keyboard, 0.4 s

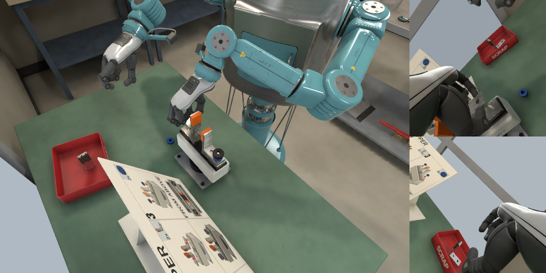R -222 410 476, -22 91 -36, -47 -43 -77, 22, tips 16 21 106, 17 72 107, 6 44 74. L -42 482 427, 4 100 -5, 78 0 63, 10, tips 16 -30 107, 19 -65 109, 6 -45 63. Base. Camera 622, 0 79 61, 100 -1 0

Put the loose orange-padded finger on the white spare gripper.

L> f12 w1 k2 q2 x10
